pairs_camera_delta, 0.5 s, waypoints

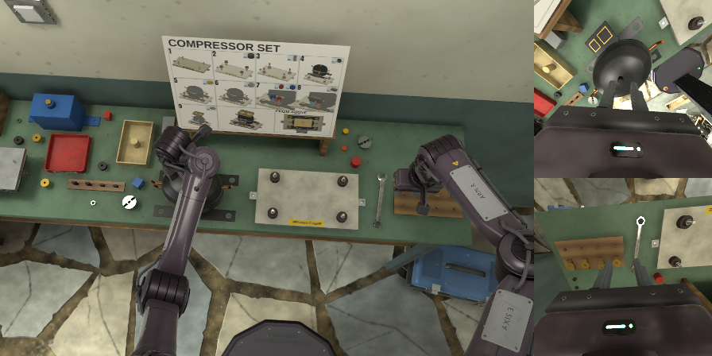R 376 38 1259, 0 32 95, -100 -5 2, 38. L -204 -5 1213, 0 32 95, 67 71 -23, 27. Base. Camera 1339, 0 -32 -95

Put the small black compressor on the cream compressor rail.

R: position x=+38 y=+10 z=-3 rotation rx=-0.1 ry=+0.1 rz=+0.0 | L: position x=+38 y=+11 z=-3 rotation rx=-0.1 ry=+0.2 rz=+0.0 | base forward=+9 left=+37 turn_left=+0.0
